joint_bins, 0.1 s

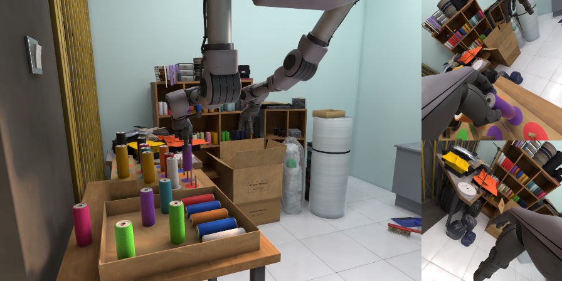R joints 27 -14 48 -22 -40 15, 625 -130 184, 0 0 -100, 100 0 0, 96, tips 15 -12 123, 26 105 124, 5 106 125, -16 106 122, -40 102 103. L joints 1 -3 88 13 -55 -27, 474 208 161, 0 0 -100, -93 37 0, 31, tips 15 -23 124, 22 -68 125, 5 -70 125, -12 -43 56, -28 -40 51. Torso joints 732. Base. Camera -616 455 420, 93 -30 -20, -31 -95 -2

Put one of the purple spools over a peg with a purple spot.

128 128 128 128 128 128 255 128 128 128 128 128 128 128 128 128 128 128 128 128 128 128 130 128 119 130 135 126 44 129 128 128 128 128 128 128 128 128 128 128 128 128 128 128 128 128 128 128
